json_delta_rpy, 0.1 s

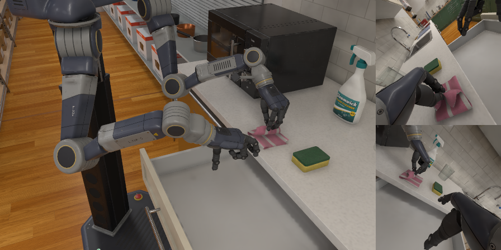R 515 -165 214, 22 17 -96, 76 58 28, 96, tips 15 -13 123, 24 106 124, 7 106 125, -10 40 66, -22 39 59. L 574 76 190, 10 -8 -99, -78 62 -13, 0, tips 14 -36 125, 24 -48 125, 6 -48 126, -10 -43 56, -22 -41 51. Camera 664 -846 783, -33 77 -55, 92 39 0

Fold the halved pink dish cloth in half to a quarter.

{"left": {"position": {"x": 1.4, "y": -1.5, "z": -5.3}, "rotation": {"roll": 0.1, "pitch": 0.2, "yaw": -0.4}}}
